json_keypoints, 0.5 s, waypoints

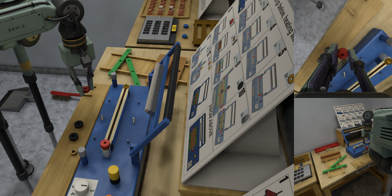R 485 -150 122, 1 0 -100, 78 62 1, 22. Base. Camera 793 -822 660, -13 76 -64, 99 14 -4
{"arm": {"points": [484.5, -150.8, 241.9, 468.6, -163.5, 121.8, 501.8, -137.1, 122.1]}, "base": [0.0, 0.0, 0.000]}

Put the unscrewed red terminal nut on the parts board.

{"arm": {"points": [468.0, -156.8, 204.0, 458.3, -159.2, 84.0, 477.6, -153.9, 84.0]}, "base": [0.0, -0.1, 0.000]}
